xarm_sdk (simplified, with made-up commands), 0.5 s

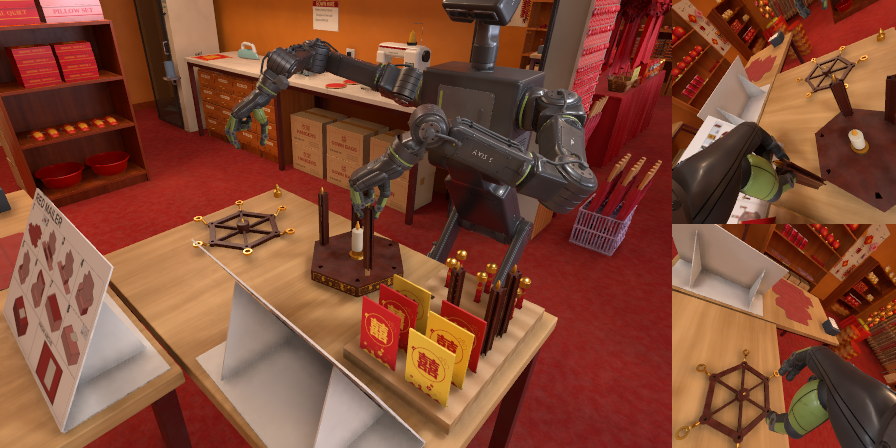R 523 -399 244, 1 1 -100, 86 -51 0, 52, tips 15 13 124, 24 81 126, 6 80 125, -10 40 66, -21 39 59. L 555 46 202, -1 0 -100, -57 82 1, 4, tips 15 -34 124, 16 -61 125, 7 -44 64, -10 -42 57, -22 -41 52. Base. Camera 1169 531 626, -63 -59 -50, -68 73 0
right.set_servo_cartesian([522.5, -399.4, 244.0, 179.8, -0.6, 59.5])
right.set_gripper_position(462)
right.move_thumb(15.0, 13.3, 124.2)
right.move_index(23.7, 80.7, 125.5)
right.move_middle(6.3, 80.3, 125.3)
right.move_ring(-9.8, 40.3, 66.0)
right.move_little(-21.4, 39.3, 59.2)
left.set_servo_cartesian([555.2, 46.4, 202.4, 179.6, -0.4, -145.5])
left.set_gripper_position(35)
left.move_thumb(15.2, -33.8, 124.1)
left.move_index(15.9, -61.4, 125.1)
left.move_middle(6.6, -44.0, 64.0)
left.move_ring(-9.8, -41.5, 57.0)
left.move_little(-21.8, -40.9, 51.9)
base.move(0.0, 0.0, 0.0)

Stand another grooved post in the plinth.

right.set_servo_cartesian([522.6, -400.2, 243.5, 179.8, -0.6, 59.5])
right.move_thumb(15.2, 13.3, 124.2)
right.move_middle(6.1, 80.7, 125.2)
right.move_ring(-9.9, 40.3, 66.0)
right.move_little(-21.1, 39.1, 59.3)
left.set_servo_cartesian([568.3, -70.4, 203.2, 180.1, -0.2, -113.2])
left.set_gripper_position(0)
left.move_thumb(16.2, -48.5, 119.5)
left.move_index(17.9, -47.6, 120.2)
left.move_middle(6.6, -44.7, 63.2)
left.move_ring(-9.9, -42.2, 55.9)
left.move_little(-21.6, -41.5, 50.9)
